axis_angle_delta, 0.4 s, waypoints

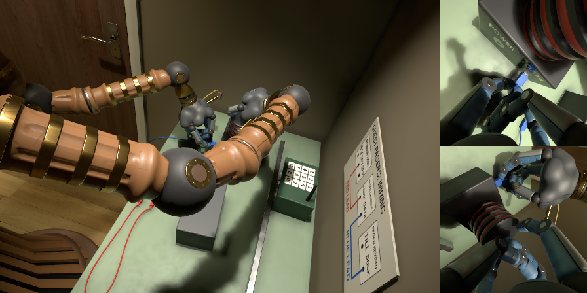R 836 -41 189, 2 69 -72, 35 67 65, 0, tips 0 35 115, 22 0 179, 0 -7 139, -21 1 177. L 754 5 41, 31 -36 -88, 64 -60 47, 0, tips 0 -34 114, 10 0 177, 0 8 139, -10 0 177. Base. Camera 317 -643 832, 42 55 -72, 86 -49 13

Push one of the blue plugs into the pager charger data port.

right position: -0.1 -0.1 -0.5; rotation: -0.22 0.95 -0.24 0.6; thumb: 0.0 -0.2 0.4; index: 0.0 0.0 0.0; middle: 0.0 -0.6 -0.9; ring: -0.8 -0.9 0.4
left position: 0.2 -0.4 0.0; rotation: 0.23 -0.97 -0.02 0.6; thumb: 0.0 0.0 0.7; index: -0.9 0.2 -0.4; middle: 0.0 0.5 -0.9; ring: 0.8 0.1 -0.4
base: 0.0 0.0 0.0
